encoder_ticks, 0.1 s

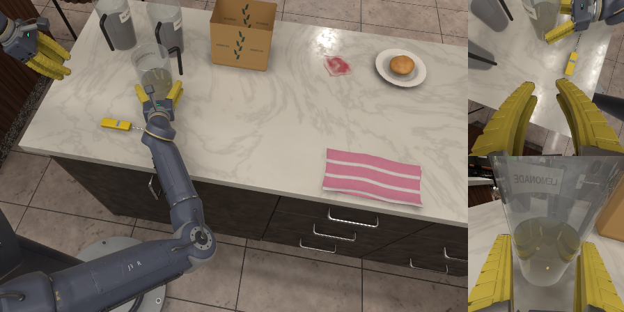R joints 51 13 -79 89 10 -24 -124, 639 207 50, 53 81 -24, 84 -55 0, 109. L joints 120 81 -123 144 93 -73 -122, 424 335 193, 42 -22 -88, -47 -88 0, 37. Camera 347 -480 922, 32 33 -89, 75 -66 2
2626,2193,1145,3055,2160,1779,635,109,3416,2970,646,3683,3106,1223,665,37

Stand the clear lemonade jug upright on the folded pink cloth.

2626,2194,1145,3058,2160,1778,635,69,3416,2970,646,3683,3106,1223,665,36
